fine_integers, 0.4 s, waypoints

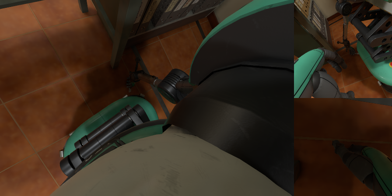R 330 -260 60, 45 51 -73, -47 -56 -68, 4, tips 69 88 86, 29 104 121, 5 109 128, -18 104 123, -41 89 106. L 309 260 683, -18 0 -98, 2 100 0, 49, tips 15 -15 124, 24 -79 125, 7 -79 125, -10 -40 66, -21 -39 59. Base. Head -40 62. Camera 246 -41 949, -14 -30 -94, -55 -77 33
33041,-26022,5955,-22749,8292,-3474,381,6875,8784,8636,2874,10395,12087,533,10934,12847,-1776,10382,12283,-4052,8908,10554,30872,26043,68275,-260,-29583,-37,4936,1489,-1465,12393,2399,-7885,12507,667,-7917,12524,-991,-3977,6600,-2139,-3901,5933,0,0,0,-6992,10813

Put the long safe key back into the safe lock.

33021,-26024,5944,-22740,8293,-3474,444,6839,8844,8655,2891,10401,12154,520,11072,12811,-1729,10431,12272,-4059,8889,10557,30872,26025,68296,-260,-29585,-46,4929,1502,-1521,12393,2397,-7902,12509,664,-7926,12524,-964,-4039,6524,-2136,-3901,5942,-1129,-1228,-113,-7019,10806
